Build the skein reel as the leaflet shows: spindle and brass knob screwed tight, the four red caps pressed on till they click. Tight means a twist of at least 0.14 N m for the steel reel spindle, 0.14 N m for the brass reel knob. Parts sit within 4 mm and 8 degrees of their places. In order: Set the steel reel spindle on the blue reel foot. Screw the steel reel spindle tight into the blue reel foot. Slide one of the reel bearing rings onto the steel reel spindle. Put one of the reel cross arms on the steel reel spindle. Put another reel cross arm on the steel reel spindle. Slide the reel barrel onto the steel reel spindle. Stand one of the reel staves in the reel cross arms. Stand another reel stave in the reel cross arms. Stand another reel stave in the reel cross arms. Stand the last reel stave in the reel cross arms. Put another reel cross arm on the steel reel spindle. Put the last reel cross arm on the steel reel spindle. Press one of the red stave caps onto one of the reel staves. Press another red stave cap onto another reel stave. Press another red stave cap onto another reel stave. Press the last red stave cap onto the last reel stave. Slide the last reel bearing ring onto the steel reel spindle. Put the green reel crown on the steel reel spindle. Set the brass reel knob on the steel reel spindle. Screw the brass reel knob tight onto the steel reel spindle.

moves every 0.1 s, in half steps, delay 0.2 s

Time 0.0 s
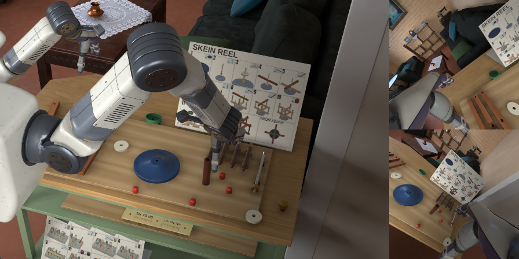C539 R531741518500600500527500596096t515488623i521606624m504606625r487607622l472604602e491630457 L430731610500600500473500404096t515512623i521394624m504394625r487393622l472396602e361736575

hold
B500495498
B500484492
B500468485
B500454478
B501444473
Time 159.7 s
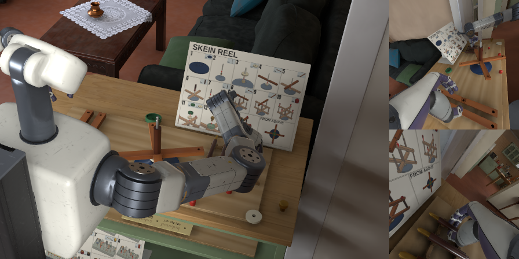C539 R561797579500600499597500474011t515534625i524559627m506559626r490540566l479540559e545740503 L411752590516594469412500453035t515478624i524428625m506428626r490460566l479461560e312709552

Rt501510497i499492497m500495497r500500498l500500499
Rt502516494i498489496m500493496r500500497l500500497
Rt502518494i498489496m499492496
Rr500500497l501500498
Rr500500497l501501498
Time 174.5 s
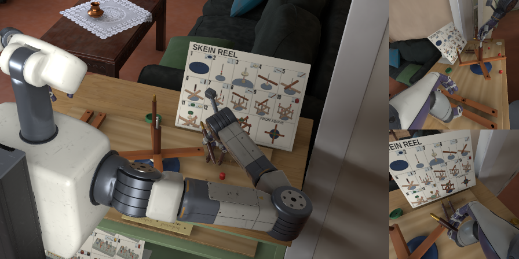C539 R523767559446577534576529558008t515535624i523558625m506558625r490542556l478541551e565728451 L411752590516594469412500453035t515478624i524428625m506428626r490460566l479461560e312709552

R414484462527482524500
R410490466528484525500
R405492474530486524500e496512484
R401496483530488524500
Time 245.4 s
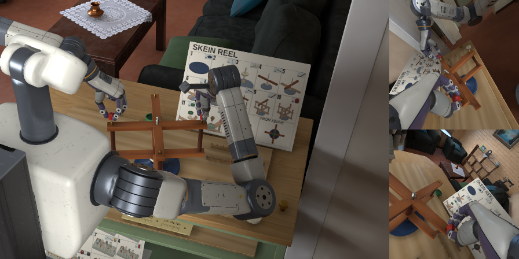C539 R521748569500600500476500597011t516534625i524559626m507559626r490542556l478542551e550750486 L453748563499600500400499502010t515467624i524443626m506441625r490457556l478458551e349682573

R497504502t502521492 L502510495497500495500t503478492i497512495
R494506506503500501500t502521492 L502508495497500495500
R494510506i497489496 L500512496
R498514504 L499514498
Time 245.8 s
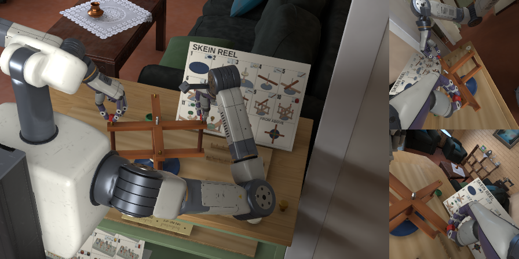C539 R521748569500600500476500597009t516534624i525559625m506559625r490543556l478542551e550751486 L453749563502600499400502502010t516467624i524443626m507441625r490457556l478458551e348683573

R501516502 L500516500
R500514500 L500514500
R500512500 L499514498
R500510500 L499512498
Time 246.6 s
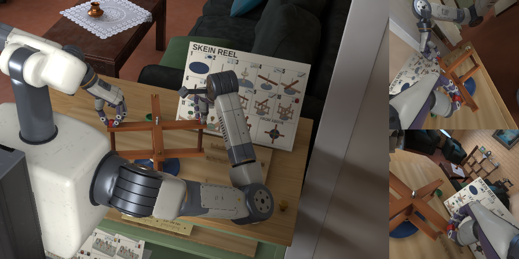C539 R520752570499600502476498597009t516534624i524559626m506559625r490543556l478542551e550753484 L453753562503600499400503502009t516467624i524444625m507441625r490457556l478458551e349685574

R501502502 L501502502e502492499
R500496500 L501494502
R500496500
R500496500 L500496500t502478492i498510496
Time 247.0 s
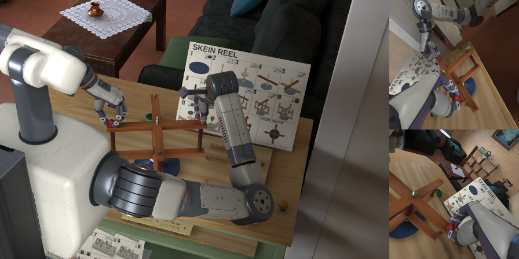C539 R520752570500600502476498597009t516534624i524559626m506559625r490543556l478542551e550753484 L453753562503600499400503502009t516467624i524444625m507441625r490457556l478458551e349684574

hold
hold
hold
Rt500520493 L502498499
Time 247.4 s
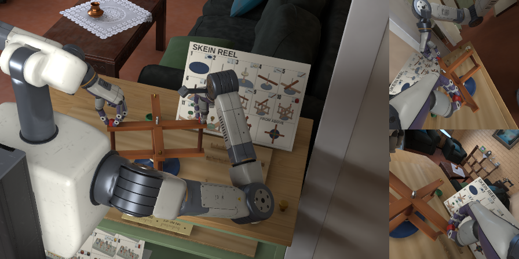C539 R520751570499600502476498597009t516534624i524559626m506559625r490543556l478542551e550753484 L453753562503600499400503502010t516467624i524444625m507441625r490457556l478458551e349684574

L502494499
hold
L500494500
hold
hold
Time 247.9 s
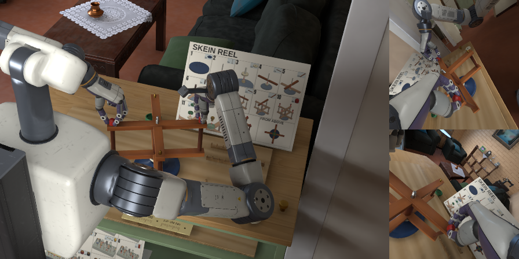C539 R520751570499600502476498597010t515534624i524559625m506559625r490543556l478542551e550753484 L453752562503600499400503502009t516467624i524444625m507441625r490457556l478458551e349684574

hold
R500496500
R500494500
hold
hold
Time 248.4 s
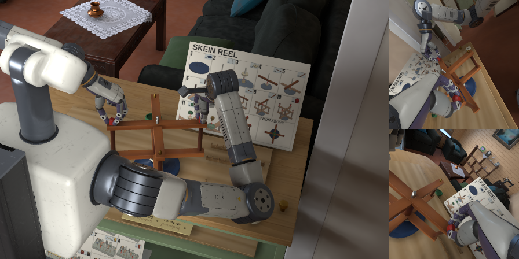C539 R520751570499600502476498597010t515534624i524559625m506559625r490543556l478542551e550752485 L453751562503600499400503502009t516467624i524444625m507441625r490457556l478458551e349684573

hold
R500502500 L498502501
R500506500 L499506503
R500508500
R500506500 L500506500
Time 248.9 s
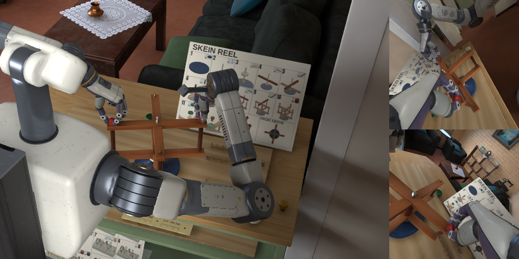C539 R520751570499600502476498597010t515534624i524559625m506559625r490543556l478542551e550752485 L453752562503600499400503502009t516467624i524444625m507441625r490457556l478458551e348684574

hold
hold
hold
Rt501516495i498492497m500492497 Lt501483494i498507497m499508496
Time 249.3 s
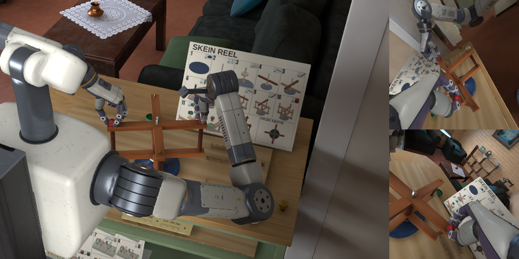C539 R520752570499600502476498597010t515534624i524559625m506559625r490543556l478542551e550753484 L453753562503600499400503502009t516467624i524444625m507441625r490457556l478458551e349684574

Rt500505499i499497499m500497499 Lt500494499i499503499m500503499
Rt500499500i500501500m500501500 Lt500501500i500499500m500499500
Rt500497500i500503500m500503500 L500498500t500503500i500497500m500497500
Rt500496500i500505500m500505500 Lt500504500i500495500m500495500
Rt500490499i500511499m500511499r500500503l500498504 Lt500511499i501487499m500488499r500500503l501502502
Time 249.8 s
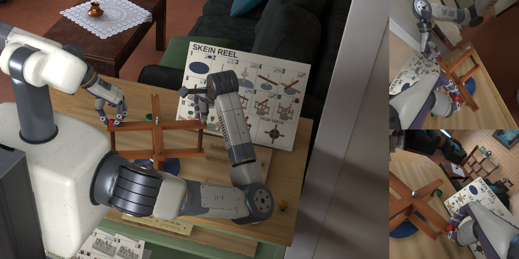C539 R520752570499600502476498597014t515532625i524561626m506561626r490543556l478542551e550753484 L453753562503600499400503502014t515469625i524442626m506439625r490457556l478458551e349684574

Rt500492500i500509500r500499504l500499503 Lt500508500i500489500m500491500r500501504l500501503
Rt500495500i500505500m500505500r500498507l501498506 Lt500504500m500495500r500502507l501502506
Rl500500503 Lr500501504
Rr499500503l500500503 Lr500500503l500500503
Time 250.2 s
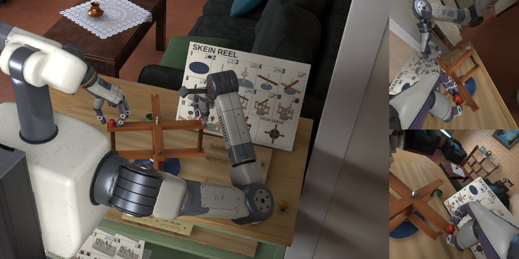C539 R520752570499600502476498597032t515523625i524571625m506571625r490542560l478540555e550753484 L453752562503600499400503502034t515478624i524430625m506429625r490459560l478460555e349684574

R500498500r500500502l500500502 L500498500r500500502l500500502
R502486499r500500502 L500484500r500500502
R505472497 L499468503r500500502
R517464490503496498500r500499501l501500501 L485458513497494499500r500500502l501500501
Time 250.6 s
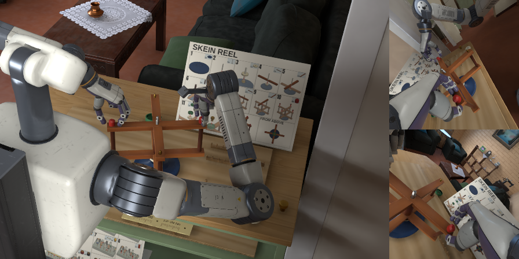C539 R520751570499600501476498597032t515523625i523570625m506570625r490541565l478540558e550752485 L453752562503600498400503502033t515477625i524429625m506429625r490459564l478461558e348684573

R536468482507490496500t500501500r500499501e513490486 L466462526493486499500r500501501
R555486464504480495500l500499501 L443478542487478498500r500501501e430516471
R566512451501472497500 L424496552483472498500e419528463
R565542440499468498500 L412514559481468499500
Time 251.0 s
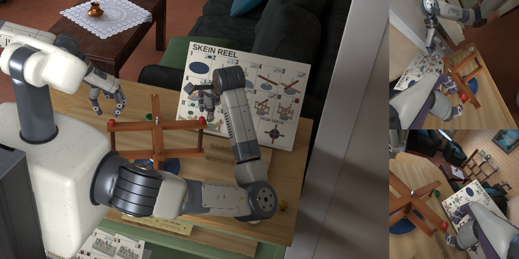C539 R527745566501600505469496595032t515524625i523570625m506570625r490540566l479539559e552750482 L447745567504600495400504493033t515477625i524429625m506429625r490460566l479461559e340685570

R556562436497466499500 L408524561480468497500
R543580439496468500500 L407528560478470498500
R536590445496470500500 L409528559477470497500
R530596451496474500500 L413524557480470497500
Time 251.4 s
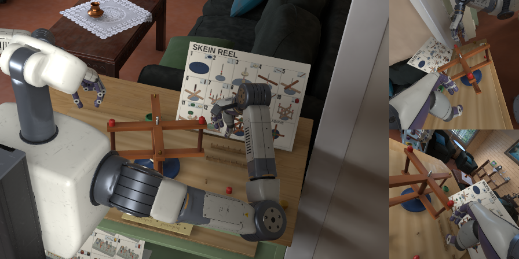C539 R538756554501600504449497586031t515524625i523570625m506570625r490540566l478539560e555753465 L430748578509598482404503472033t515477625i524429625m506429625r490460566l479461559e323695561

R526598453496476500500 L418520554480474497500
R520596459496478500500 L436512541485482497500
R516594463496480500500 L454508528490488499500
R509576476498486501500 L477504513
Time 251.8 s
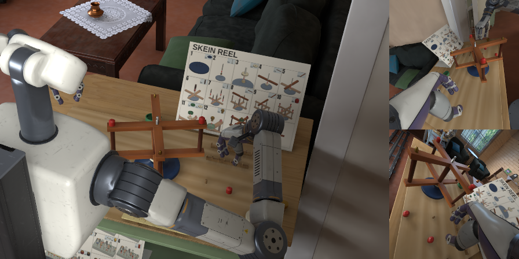C539 R543775545500600501435499576031t515524625i523570625m506570625r490540566l478539560e554756453 L414752588515594471411501455033t515477625i524429625m506429625r490460566l479461559e313703552

R505554485
R502528495
hold
hold
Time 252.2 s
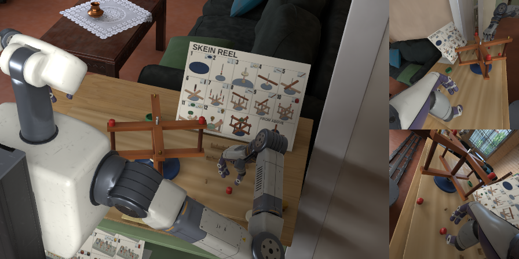C539 R544787541500600500430500571031t515524625i523570625m506570625r490540566l478539560e552759449 L411752589516594470412500453033t515477625i524429625m506429625r490460566l479461559e312704551

hold
hold
R501514502
R501530502
R500540500497500499500
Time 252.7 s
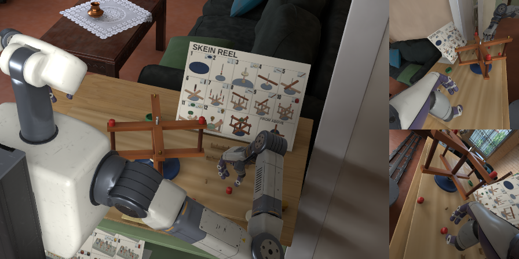C539 R544788541500600500430500572031t515524625i523570625m506570625r490540566l478539560e552759449 L411752589516594470412500453033t515477625i524429625m506429625r490460566l479461559e312704551

R502540499
R502536499
R500530500
R500518500
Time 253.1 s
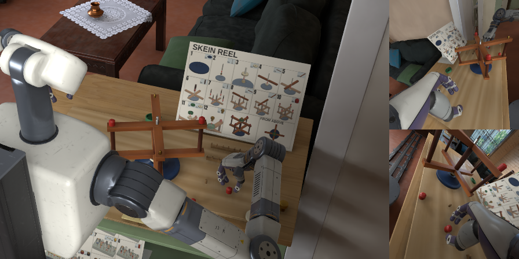C539 R545796541500600499430501572031t515524625i523570625m506570625r490540566l478539560e550761448 L411752589516594470412500453033t515477625i524429625m506429625r490460566l479461559e312704551

hold
hold
Rt500506500i500495500m500495500
hold
Rt500506500i500495500m500495500
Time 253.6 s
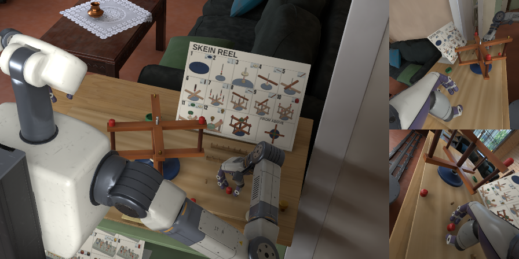C539 R545798541500600499430501572031t515524625i523570625m506570625r490540566l478539560e550762448 L411752589516594470412500453033t515477625i524429625m506429625r490460566l479461559e312704551

Rt500505500i500495500m501495500
Rt500504500i500495500m501495500
Rt500505500i500495500m500495500
Rt500503500i500495500m500494500
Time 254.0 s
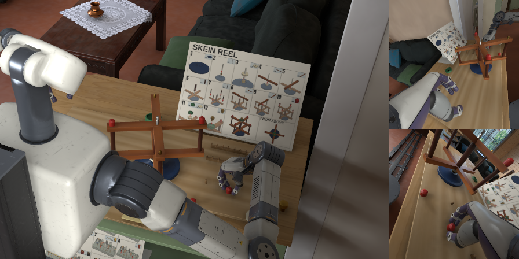C539 R545798541500600499430501572016t515532625i524563626m506563625r490540566l478539560e550762448 L411752589516594470412500453033t515477625i524429625m506429625r490460566l479461559e312704551

Rt500503499i500499499m500498499
Rt500508497i499497498m500497498r500501498l501501499
Rt501513495i499496498m499496497r500500497l501501497
Ri499495499r500500497
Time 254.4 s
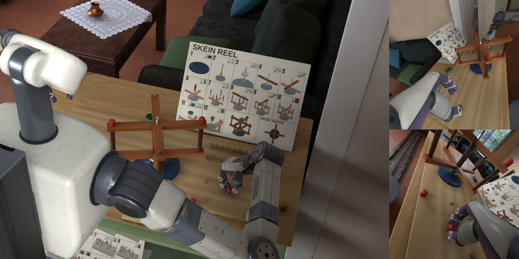C539 R545798541500600499430501572013t515532625i524561625m507560626r490540566l478539560e550762448 L411752589516594470412500453033t515477625i524429625m506429625r490460566l479461559e312704551

Rt501511497m500495498r500500497l501500497
Ri499493498r500500497
Rr500500497l500500498
Rr500500497l500500498
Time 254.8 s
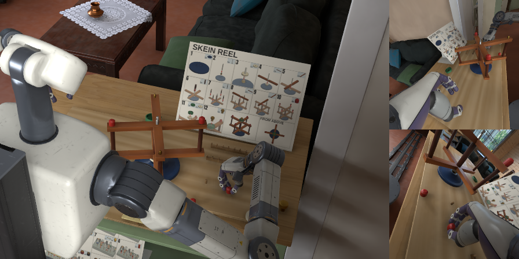C539 R545798541500600499430501572011t516535624i524562626m506560625r490540562l479540556e550762448 L411752589516594470412500453033t515477625i524429625m506429625r490460566l479461559e312704551

hold
R500492500r500501497l500501498 L505504493t500499500i500501500m500501500e503490501
R497476499 L515512478498500501500e505494504
R488454500500494500500 L530524455e506494506
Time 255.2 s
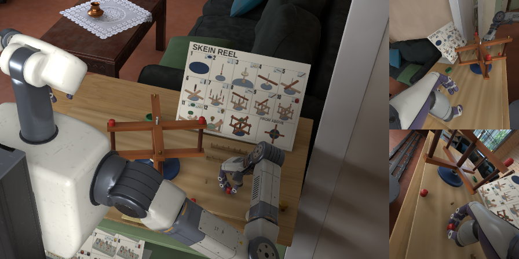C539 R545798541500600499430501572011t515534624i524561625m507560625r490540559l479540554e550762448 L411753589516594470412500453033t515477625i524429625m506430625r490460566l479461559e312704551

R471434498499484498500r499501499l500501498 L543536434497502502500
R454420496498474497500 L555544418497502502500
R439412493497468495500 L560548411495502503500
R431412491495466496500r500502499 L560550408
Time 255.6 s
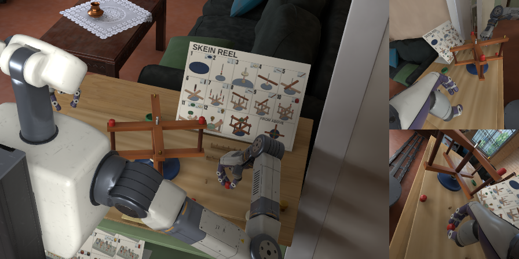C539 R541788541501600499425502567011t515534624i524561625m507560625r490541557l478541552e552759451 L418758580514594468411498454031t515476625i524430625m506430625r490460566l479461559e314702554

R427414489494464497500 L560548408497500502500e545500546
R426420487495464499500 L560546408497500502500e560504553
R421424487497464499500e510472554 L561546410497500502500e573506560
R419428486498466501500e517458550 L563548413497500502500
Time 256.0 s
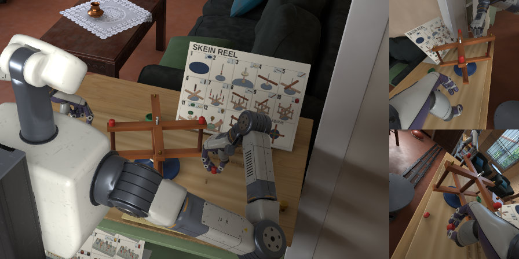C539 R527771539505600497412506547011t515534624i524561625m507560625r490543556l478542551e555755461 L430767561512593466411495454031t515476625i524430625m506430625r490460566l479461559e323702563

R421426487498468501500e518448552 L563548413497500502500
R419428486498468504500e514448557 L565548412498500504500
R413430485499468505500e502462564 L568544413
R413442485500470509500e490482563 L569544415499498503500
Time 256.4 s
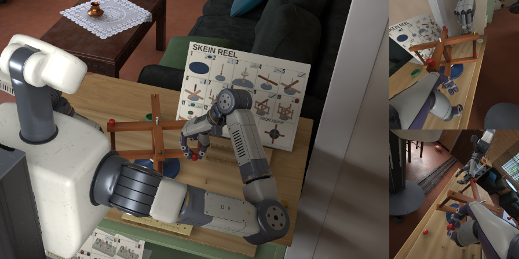C539 R512756536507600497404507525011t515534624i524561625m507560625r490543556l478542551e558746472 L442777543510593464411492455031t515476625i524430625m506430625r490460566l479461559e343707576

R418460485503472510500 L567546411
R436484488503480510500 L565548412501496502500
R459510493503488505500 L566548414501496502500
R482520496502494503500 L568548418501496502500e633582487
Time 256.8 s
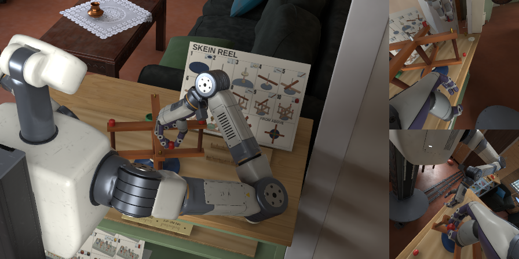C539 R495746533502600499400503505011t515534624i524561625m507560625r490543556l478542551e555744483 L455786526508593463411490455031t515476625i524430625m506430625r490460566l479461559e368723583

R495514499 L573548417501496502500e635572474
R500504500 L577546417502496503500
L581542420503494505500
L583540423505492504500e625558436
